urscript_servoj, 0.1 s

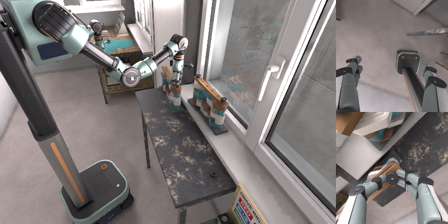R joints 34 10 77 9 -111 150, 582 -308 198, 1 0 -100, -89 -46 -1, 19, tips 0 -19 146, 12 17 147, -12 17 147. L joints 5 23 112 25 -115 99, 424 327 174, 0 0 -100, 0 -100 0, 126, tips 0 75 145, 12 -74 147, -12 -74 147. Torso joints 943. Base. Camera -112 -1030 782, 51 59 -62, 76 -65 0
servoj([0.5953, 0.1682, 1.3430, 0.1511, -1.9301, 2.6183]) # right
rq_move(216) # right
set_thumb([0.000, -0.019, 0.146]) # right
set_index([0.012, 0.017, 0.147]) # right
set_middle([-0.012, 0.017, 0.147]) # right
servoj([0.0854, 0.3978, 1.9558, 0.4405, -2.0062, 1.7323]) # left
rq_move(0) # left
set_thumb([0.000, 0.075, 0.145]) # left
set_index([0.012, -0.074, 0.147]) # left
set_middle([-0.012, -0.074, 0.147]) # left
set_torso([0.943])
set_base([0.000, 0.000, 0.0000])

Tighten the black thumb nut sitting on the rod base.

servoj([0.5982, 0.1701, 1.3407, 0.1560, -1.9340, 2.6288]) # right
rq_move(246) # right
set_thumb([0.000, -0.008, 0.142]) # right
set_index([0.012, 0.009, 0.144]) # right
set_middle([-0.012, 0.010, 0.145]) # right
set_base([0.000, 0.000, -0.0002])
